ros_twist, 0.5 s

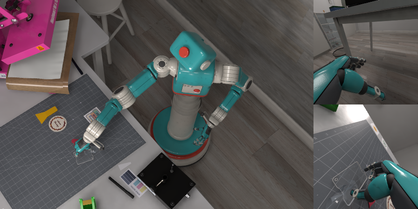R 460 -448 784, 0 0 -100, 59 -81 0, 29, tips 10 4 82, 10 58 83, 4 29 49, -6 26 43, -14 25 40. L 241 45 604, 7 -73 -68, -100 -8 -2, 63, tips 10 8 81, 14 -69 82, 3 -70 83, -8 -70 80, -19 -69 68. Camera 1087 -145 2436, -48 -1 -88, -10 99 5

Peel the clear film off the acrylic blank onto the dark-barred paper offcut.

right_twist: {linear: {x: -0.013, y: -0.011, z: -0.025}, angular: {x: 0.00, y: 0.00, z: -0.20}}
right_gripper: {position: 0.030}
right_thumb: {thumb_x: 0.000, thumb_y: 0.000, thumb_z: 0.000}
right_index: {index_x: 0.000, index_y: 0.000, index_z: 0.000}
right_middle: {middle_x: 0.000, middle_y: 0.000, middle_z: 0.000}
right_ring: {ring_x: 0.000, ring_y: 0.000, ring_z: 0.000}
right_little: {little_x: 0.000, little_y: 0.000, little_z: 0.000}
left_twist: {linear: {x: 0.000, y: 0.000, z: 0.000}, angular: {x: 0.00, y: 0.00, z: 0.00}}
left_gripper: {position: 0.063}
left_thumb: {thumb_x: 0.000, thumb_y: 0.000, thumb_z: 0.000}
left_index: {index_x: 0.000, index_y: 0.000, index_z: 0.000}
left_middle: {middle_x: 0.000, middle_y: 0.000, middle_z: 0.000}
left_ring: {ring_x: 0.000, ring_y: 0.000, ring_z: 0.000}
left_little: {little_x: 0.000, little_y: 0.000, little_z: 0.000}
